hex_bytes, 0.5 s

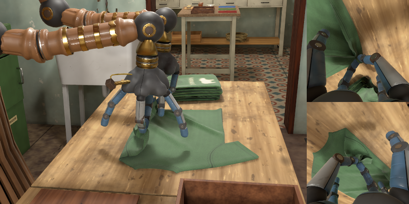R -41 436 1008, -8 100 2, 20 0 98, 0, tips 0 -12 174, 116 0 177, 0 6 171, -116 0 177. L -3 456 1286, -12 99 -2, -99 -13 -11, 0, tips 0 12 178, 116 0 177, 0 -6 174, -115 0 177. Camera 500, -1 34 94, 100 3 0

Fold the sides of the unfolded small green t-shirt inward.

6877E987C80585070EFFF80080080080080080080080080080080080083578D8366287F17AFFFF800800800800800800800800800800800800
